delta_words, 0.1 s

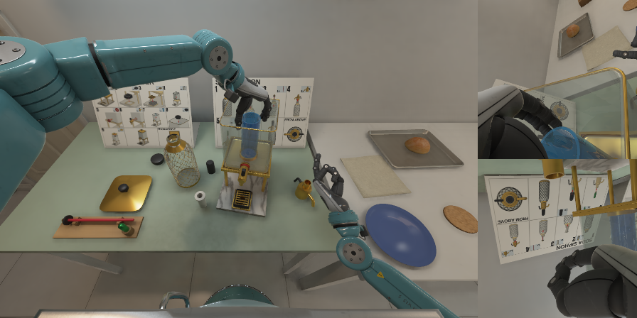R 278 381 309, 43 -55 72, -71 28 65, 0, tips 33 78 94, 29 110 121, 5 40 64. L 40 331 425, -2 100 -1, -86 -2 -50, 73, tips 15 -1 125, 20 -89 126, 4 -89 125. Base. Head 0 50. Camera 1371, 0 77 64, 100 0 0

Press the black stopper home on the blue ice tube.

R right 0t500500500i500500500m500500500 L right 0t500498500i501498500m500498500 B500500500
